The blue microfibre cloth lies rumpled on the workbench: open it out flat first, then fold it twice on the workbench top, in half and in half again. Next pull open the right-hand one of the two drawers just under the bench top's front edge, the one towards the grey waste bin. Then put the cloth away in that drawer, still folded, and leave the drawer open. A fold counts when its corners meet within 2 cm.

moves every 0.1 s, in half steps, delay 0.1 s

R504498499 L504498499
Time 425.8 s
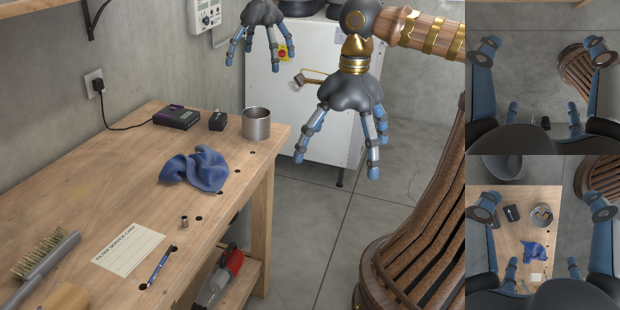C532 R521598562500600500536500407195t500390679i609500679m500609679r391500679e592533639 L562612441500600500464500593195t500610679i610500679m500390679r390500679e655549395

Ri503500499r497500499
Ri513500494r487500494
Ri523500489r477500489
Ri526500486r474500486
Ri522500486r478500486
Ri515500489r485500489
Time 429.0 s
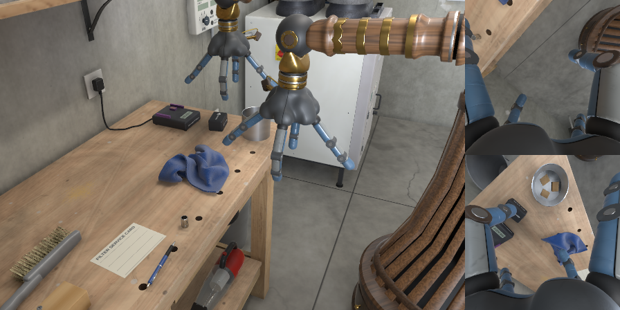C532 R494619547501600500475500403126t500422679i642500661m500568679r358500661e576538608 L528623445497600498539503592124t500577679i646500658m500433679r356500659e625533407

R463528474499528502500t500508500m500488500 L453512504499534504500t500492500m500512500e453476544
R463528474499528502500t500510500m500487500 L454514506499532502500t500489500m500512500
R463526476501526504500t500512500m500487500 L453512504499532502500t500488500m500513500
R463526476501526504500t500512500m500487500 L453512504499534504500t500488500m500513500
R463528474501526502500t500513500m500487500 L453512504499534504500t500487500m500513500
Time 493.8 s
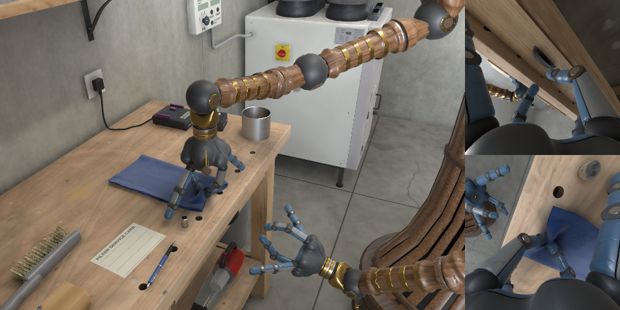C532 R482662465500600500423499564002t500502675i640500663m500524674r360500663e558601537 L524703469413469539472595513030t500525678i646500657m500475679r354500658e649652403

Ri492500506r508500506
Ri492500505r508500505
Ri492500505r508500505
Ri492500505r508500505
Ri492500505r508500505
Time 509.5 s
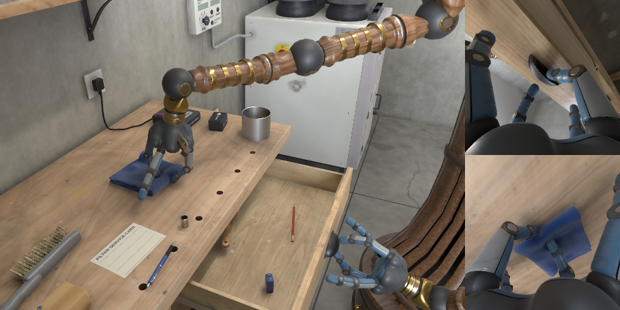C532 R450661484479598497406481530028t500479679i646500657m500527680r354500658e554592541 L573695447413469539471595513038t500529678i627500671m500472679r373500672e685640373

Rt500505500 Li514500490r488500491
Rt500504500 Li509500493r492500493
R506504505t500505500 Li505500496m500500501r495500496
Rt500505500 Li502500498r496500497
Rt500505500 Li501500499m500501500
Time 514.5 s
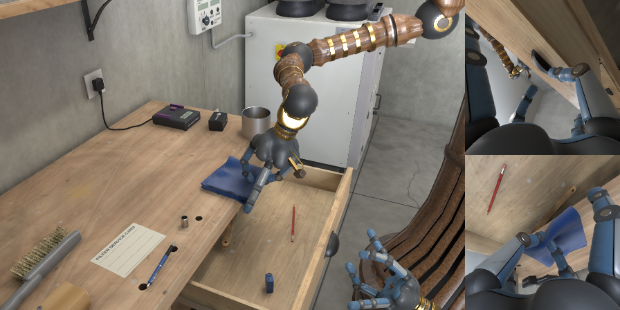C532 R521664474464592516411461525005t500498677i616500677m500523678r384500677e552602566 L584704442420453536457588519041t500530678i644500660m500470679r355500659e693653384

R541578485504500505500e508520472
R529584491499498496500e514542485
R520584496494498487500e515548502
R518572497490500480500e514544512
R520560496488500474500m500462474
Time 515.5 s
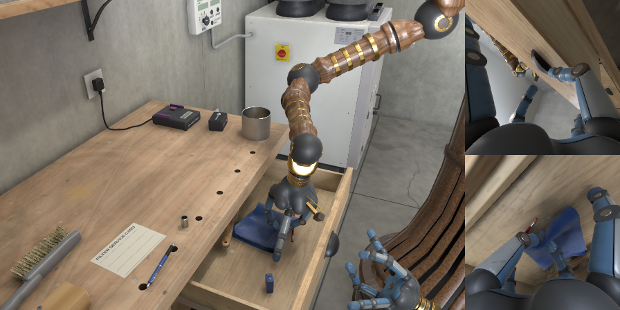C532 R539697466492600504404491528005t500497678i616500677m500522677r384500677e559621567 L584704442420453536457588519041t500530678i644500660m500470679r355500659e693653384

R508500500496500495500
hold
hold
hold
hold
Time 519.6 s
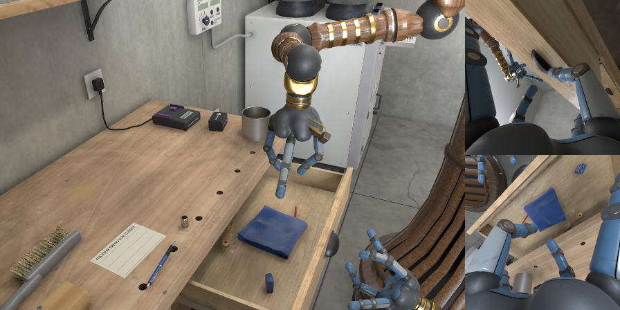C532 R537643467496600501404496528034t500473679i646500658m500527679r354500658e549587569 L584704442420453536457588519041t500530678i644500660m500470679r355500659e693653384

hold
hold
hold
hold
hold
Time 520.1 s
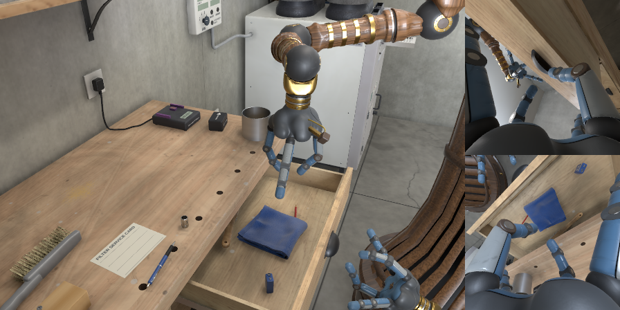C532 R537643467497600502404496528034t500473679i646500658m500527679r354500658e549587569 L584704442420453536457588519041t500530678i644500660m500470679r355500659e693653384

hold
hold
hold
hold
hold
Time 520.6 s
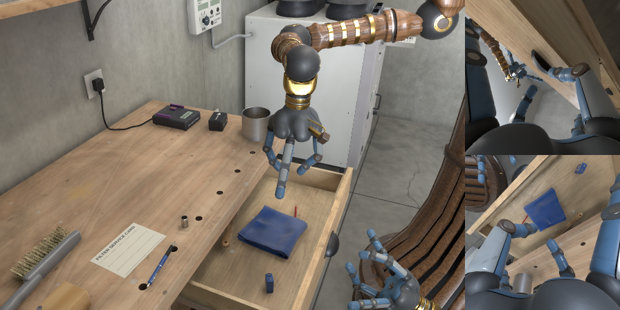C532 R537643467497600502404496528034t500473679i646500658m500527679r354500658e549587569 L584704442420453536457588519041t500530678i644500660m500470679r355500659e693653384

done
